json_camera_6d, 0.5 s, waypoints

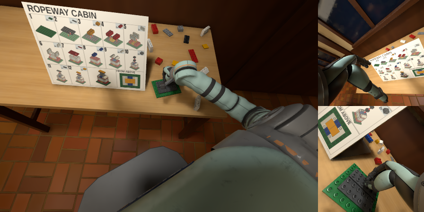R 34 -120 665, -10 42 90, -29 -88 37, 0, tips 13 35 103, 18 46 104, 4 42 104. L -198 -195 179, -10 42 90, 49 81 -32, 81, tips 13 10 103, 18 -89 104, 3 -90 105. Base. Head -30 55. Camera 1279, 10 -42 -90
{"right": {"position": [0.034, -0.120, 0.665], "rotation": [-0.953, 0.219, -0.209, -0.285, -0.883, 0.374], "gripper": 0.000, "thumb": [0.013, 0.035, 0.103], "index": [0.018, 0.046, 0.104], "middle": [0.004, 0.042, 0.104]}, "left": {"position": [-0.198, -0.195, 0.179], "rotation": [0.865, -0.410, 0.288, 0.491, 0.811, -0.319], "gripper": 0.081, "thumb": [0.013, 0.010, 0.103], "index": [0.018, -0.089, 0.104], "middle": [0.003, -0.090, 0.105]}, "base": [0.000, 0.000, 0.000], "head": [-0.524, 0.960]}

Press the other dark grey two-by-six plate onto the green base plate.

{"right": {"position": [0.032, -0.114, 0.676], "rotation": [-0.953, 0.219, -0.209, -0.285, -0.883, 0.374], "gripper": 0.000, "thumb": [0.014, 0.045, 0.099], "index": [0.017, 0.039, 0.102], "middle": [0.004, 0.039, 0.104]}, "left": {"position": [-0.199, -0.195, 0.178], "rotation": [0.865, -0.410, 0.288, 0.491, 0.811, -0.318], "gripper": 0.081, "thumb": [0.013, 0.010, 0.103], "index": [0.018, -0.089, 0.104], "middle": [0.003, -0.090, 0.105]}, "base": [0.000, 0.000, 0.000], "head": [-0.522, 0.959]}
